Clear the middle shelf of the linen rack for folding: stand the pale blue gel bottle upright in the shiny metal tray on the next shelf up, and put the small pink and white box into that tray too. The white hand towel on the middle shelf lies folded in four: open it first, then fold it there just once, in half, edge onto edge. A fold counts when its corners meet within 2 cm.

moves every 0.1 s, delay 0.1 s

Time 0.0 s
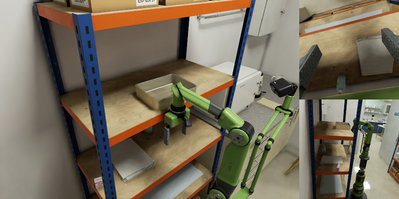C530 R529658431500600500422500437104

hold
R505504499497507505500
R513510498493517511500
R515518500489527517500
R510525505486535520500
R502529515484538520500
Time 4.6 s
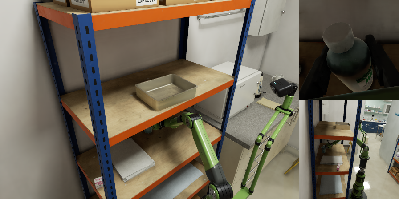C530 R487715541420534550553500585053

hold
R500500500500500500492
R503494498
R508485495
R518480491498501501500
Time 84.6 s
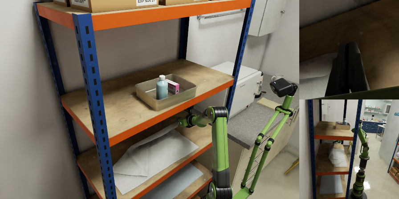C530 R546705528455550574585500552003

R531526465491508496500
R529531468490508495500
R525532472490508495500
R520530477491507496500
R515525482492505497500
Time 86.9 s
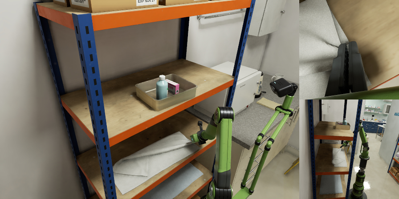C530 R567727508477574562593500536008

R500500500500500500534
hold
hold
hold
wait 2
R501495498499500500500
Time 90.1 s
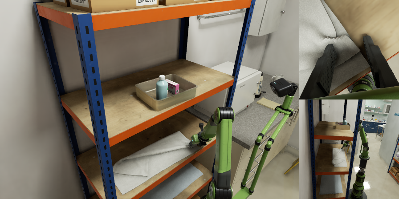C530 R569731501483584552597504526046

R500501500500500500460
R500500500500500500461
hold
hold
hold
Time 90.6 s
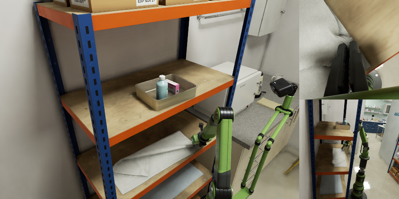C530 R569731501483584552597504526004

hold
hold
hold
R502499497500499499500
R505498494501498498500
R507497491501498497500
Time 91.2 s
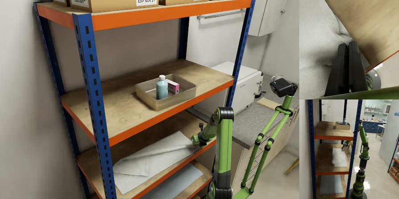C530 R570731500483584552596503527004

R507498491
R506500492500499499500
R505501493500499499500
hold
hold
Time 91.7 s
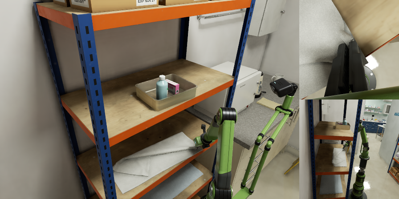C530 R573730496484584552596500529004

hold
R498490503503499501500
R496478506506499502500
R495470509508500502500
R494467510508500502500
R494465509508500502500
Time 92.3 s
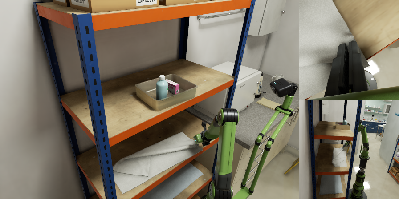C530 R571721499482579559596500529004

R496466508508500503500
R497470506508500503500
R499477504507500502500
R500487502
hold
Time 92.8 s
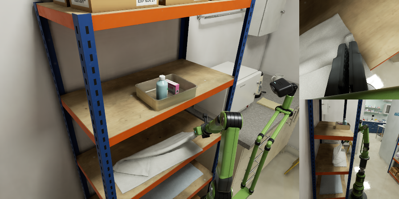C530 R570705502479569569596500529004

R500499500
hold
hold
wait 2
R501509497498499499500
R503517494496499498500
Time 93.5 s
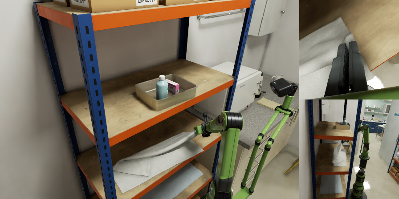C530 R570705502479569569596500530004

R504522492494500498500
R504526491494499498500
R504528490493499498500
R504528489493499497500
R504527489493499497500
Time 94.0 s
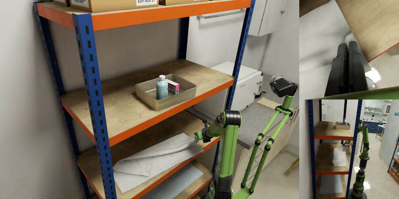C530 R572719498480578560595500531004

R504526490494499498500
R504522492495499498500
R502516494496499498500
R501509497497500499500
hold
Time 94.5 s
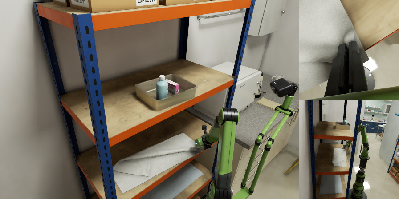C530 R573730493482584552594500533004

hold
hold
R500500500500499500536
hold
R500500500500500500500
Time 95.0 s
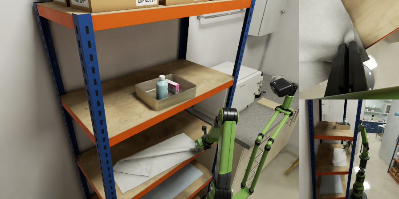C530 R573730493482584551594500533008

hold
hold
hold
hold
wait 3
R497493502501500500500
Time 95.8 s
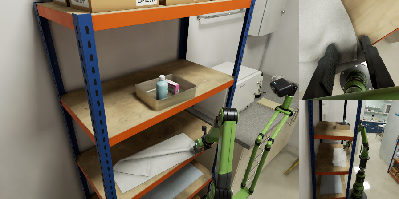C530 R573730493482584551594500533040

R494485505
R492481508502499501500
R490481509502498501500
R490484509501498501500
R492487508501498501500
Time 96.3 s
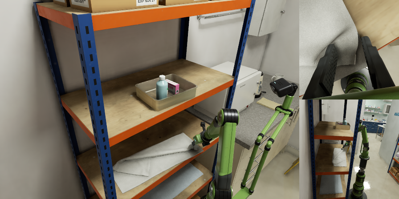C530 R570723496481582553594500534040

R495493505
R498498502
hold
hold
R489499504501498500540
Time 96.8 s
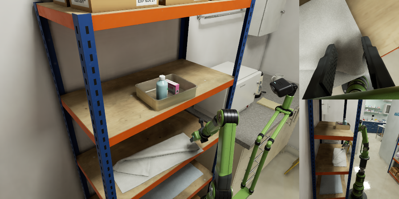C530 R568720498479582554593500536040

R476499509503495501500
R467500511504493502500
R463501512504493502500
R463504512504493502500
R464507512504493502500
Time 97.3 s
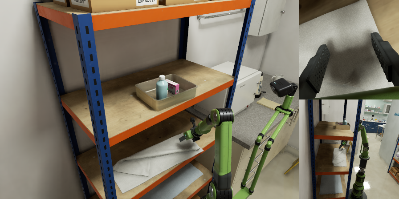C530 R553720504472578556589500545077

R467512511503494502500
R472515510503495502500
R480516507
R488514505502498501500
R494508503
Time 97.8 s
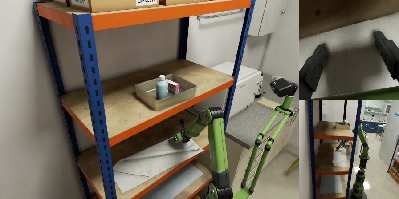C530 R538728509465574557585500553080

R498502500500500500500
R500500500
hold
hold
hold
R500503500
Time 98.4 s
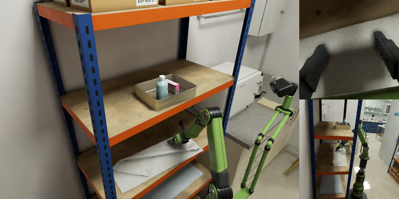C530 R537729509465574557585500553080

R500505500
R500506499
R500499500
hold
hold
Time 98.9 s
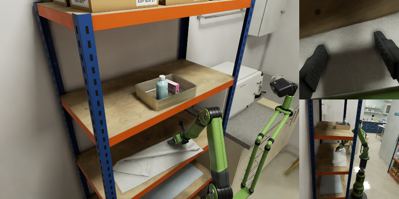C530 R537729509465574557585500553080

hold
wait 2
R499501504500499500500
R498501510501498501500
R497501514501497501500
R496501516501497501500
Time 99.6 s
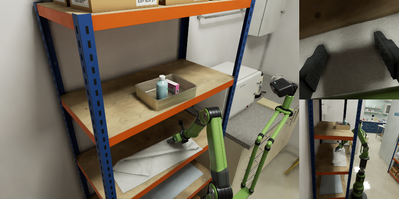C530 R536729513462573557583500555080

R496501518501497500500
R497500518501497500500
R497501517500497501500
R497501516500497501500
R497501514501498500500
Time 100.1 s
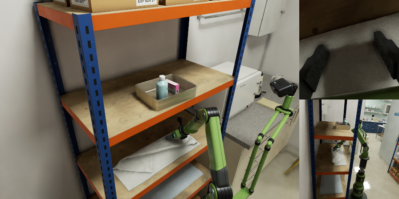C530 R535729521459573555580500560080

R498501510501499500500
R499501505
hold
R501501501
hold
R500499500500500500500
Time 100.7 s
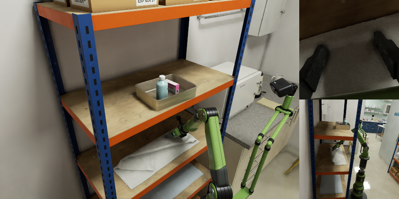C530 R534729524458572555579500561080

R499488495500498500500
R497477488501495500490
R488474475501489500490
R477478462501481499465
R469486450501474498500
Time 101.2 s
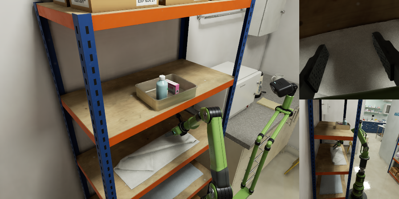C530 R530720516451571550571499570070

R465494442500470498500
R464497437499468499500
R465497435499468499500
R466497434500467500500
R467498434499466501500
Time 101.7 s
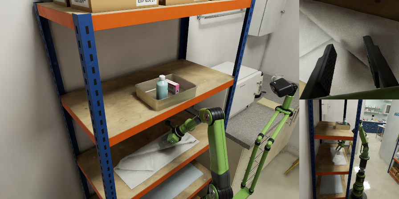C530 R510717481433573514517497598045

R469502435498465500500
R473507439498467499500
R479512451498471499500
R484514464499477499500
R491509480499487500500
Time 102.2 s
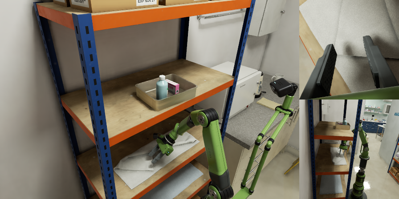C530 R497721453438574476463500593045

R497504493499495500500
hold
hold
R500505499501500500500
R501511498502500500500
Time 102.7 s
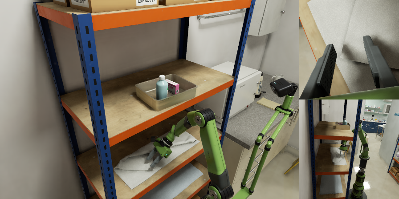C530 R497723451439574473459500591045

R502515497503500499500
R502516497503500499500
R502514498503500499500
R502511498
R501506499501500500500
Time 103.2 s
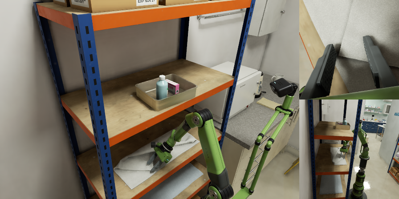C530 R498730450440576476459496591045

hold
hold
R500501500500500500490
R500502500500500500490
R500501500500500500490
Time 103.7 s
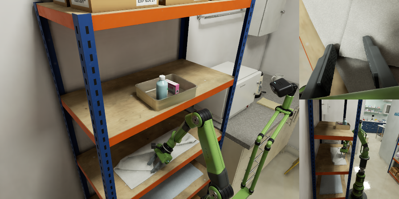C530 R498731450440576477459495591035

R500500499500500500490
R500500499500500500490
R500500500500500500490
R500500500500500500490
R500500500500500500490
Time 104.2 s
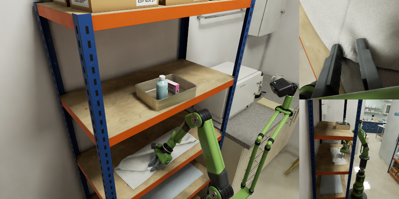C530 R498731449440576477459495591024

R500500500500500500490
R500500500500500500492
R500500500500500500492
R500500500500500500495
hold
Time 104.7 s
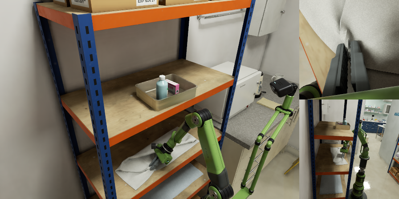C530 R498731449440576477459495591008

hold
hold
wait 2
R500500500500500500540
hold
hold
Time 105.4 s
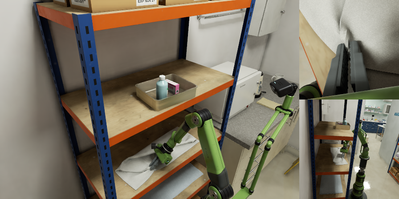C530 R498731449440576477459495591014

hold
hold
hold
R500501500
hold
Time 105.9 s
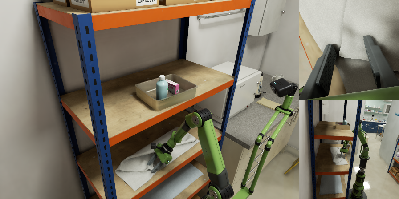C530 R498731449439576477459495591047

hold
hold
R500500500
R500499500
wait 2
R500500500500500500490
R500500500500500500490
R500500500500500500490
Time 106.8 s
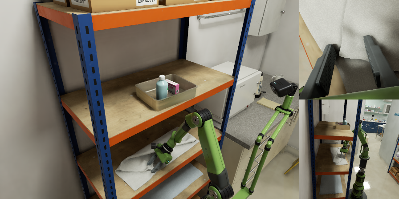C530 R498731449440576477459495591042

R500500500500500500490
R500500500500500500490
R500500500500500500490
R500500500500500500490
R500500500500500500491
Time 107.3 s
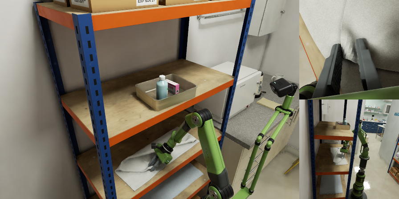C530 R498731449440576477459495591016

R500500500500500500492
R500500500500500500495
hold
hold
hold
